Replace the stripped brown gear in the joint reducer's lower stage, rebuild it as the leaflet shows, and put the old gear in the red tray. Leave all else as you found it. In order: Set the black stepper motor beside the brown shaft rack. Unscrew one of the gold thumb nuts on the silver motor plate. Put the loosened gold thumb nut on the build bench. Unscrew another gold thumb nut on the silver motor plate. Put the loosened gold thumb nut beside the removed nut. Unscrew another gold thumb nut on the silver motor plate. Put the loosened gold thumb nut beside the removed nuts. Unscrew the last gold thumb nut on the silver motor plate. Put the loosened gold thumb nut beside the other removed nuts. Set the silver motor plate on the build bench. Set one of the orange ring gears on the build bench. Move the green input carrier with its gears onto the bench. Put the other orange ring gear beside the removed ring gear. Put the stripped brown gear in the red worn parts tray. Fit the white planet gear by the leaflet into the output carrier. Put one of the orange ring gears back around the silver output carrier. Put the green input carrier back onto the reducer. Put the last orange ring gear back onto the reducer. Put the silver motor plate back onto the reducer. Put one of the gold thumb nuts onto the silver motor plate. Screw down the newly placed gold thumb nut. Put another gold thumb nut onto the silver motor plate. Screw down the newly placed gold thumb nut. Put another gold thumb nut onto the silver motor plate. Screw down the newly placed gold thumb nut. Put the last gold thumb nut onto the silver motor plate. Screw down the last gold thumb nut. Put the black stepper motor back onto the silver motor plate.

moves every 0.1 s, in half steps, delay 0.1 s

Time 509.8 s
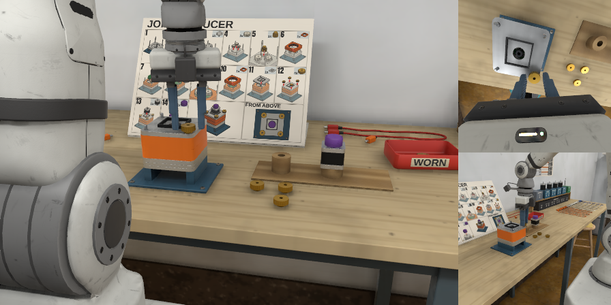C520 R481557428498600501599501513032e465447352

R498500500500394500500
R498498500500386500500
R500498500500386500500
R500498500500386500500
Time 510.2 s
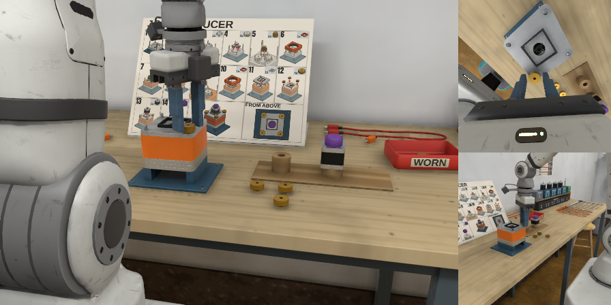C520 R481557428499600499564501577032e465447352

R500500500500386500500
R500500500500386500500
R500500500500386500500
R500498500500386500500
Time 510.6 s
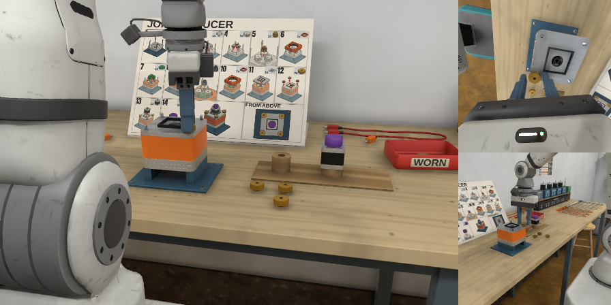C520 R481557429500600499489501599032e465447352

R500498500500386500500
R500500500500386500500
R500500500500386500500
R500500500500386500500
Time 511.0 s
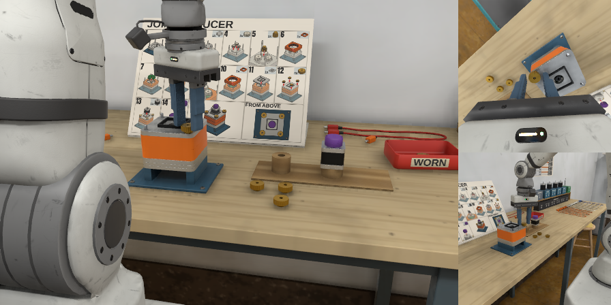C520 R480557429501600499420501561032e465447352

R500500500500388500500
R500500500500388500500
R500500500500386500500
R500500500500386500500
